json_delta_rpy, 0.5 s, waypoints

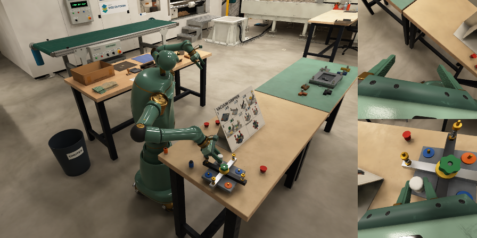R 462 -489 80, 67 -10 -74, -14 -99 0, 31. L 369 435 277, 61 -10 -79, -17 -99 0, 110. Base. Camera 346 -1427 953, -9 83 -55, 100 8 -5

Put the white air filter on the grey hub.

{"right": {"position": {"x": -0.1, "y": -0.1, "z": -0.4}, "rotation": {"roll": 0.0, "pitch": -0.1, "yaw": 0.6}, "grip": 0.45}, "left": {"position": {"x": 0.5, "y": 0.1, "z": -0.4}, "rotation": {"roll": 0.0, "pitch": -0.3, "yaw": -0.1}}, "base": {"forward": 0.2, "left": 0.0, "turn_left": 0.0}}
